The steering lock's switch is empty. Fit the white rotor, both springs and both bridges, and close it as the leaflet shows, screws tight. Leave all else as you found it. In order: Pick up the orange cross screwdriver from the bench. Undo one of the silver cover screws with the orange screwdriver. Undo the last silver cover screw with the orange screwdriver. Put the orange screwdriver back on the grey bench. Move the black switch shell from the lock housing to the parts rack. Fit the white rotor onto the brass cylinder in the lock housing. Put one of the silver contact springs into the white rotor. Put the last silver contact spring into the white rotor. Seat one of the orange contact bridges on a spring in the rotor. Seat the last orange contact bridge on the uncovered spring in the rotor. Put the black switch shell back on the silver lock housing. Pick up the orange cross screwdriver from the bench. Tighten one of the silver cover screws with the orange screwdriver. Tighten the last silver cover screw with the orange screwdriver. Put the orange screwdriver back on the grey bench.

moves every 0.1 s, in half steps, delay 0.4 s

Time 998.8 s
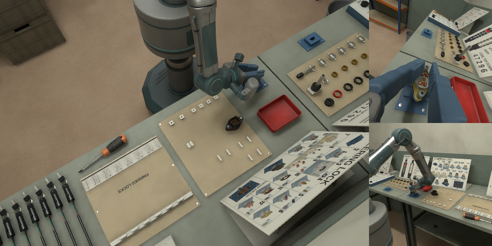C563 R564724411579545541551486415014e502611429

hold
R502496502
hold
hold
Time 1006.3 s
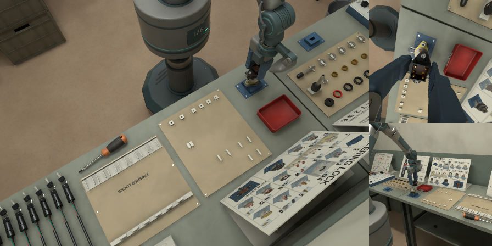C563 R560714402501600497554497416043e518587462

hold
hold
hold
hold
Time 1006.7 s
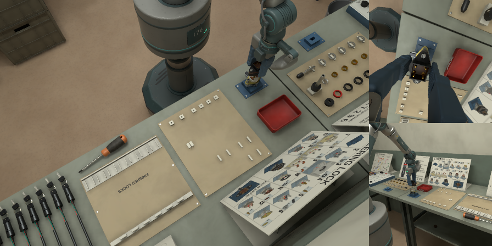C563 R561715404501600498554497416043e519587463

hold
R497512504
R497526504500498500500
R497528504
R497520504
R497516504
R500512502
R500506502
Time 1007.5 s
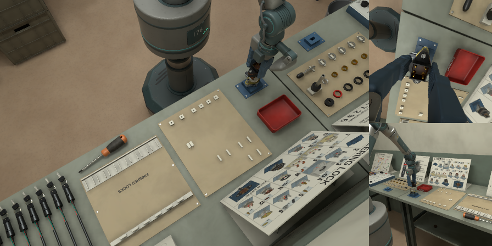C563 R561718405501600498555497416043e520588462

hold
hold
hold
hold
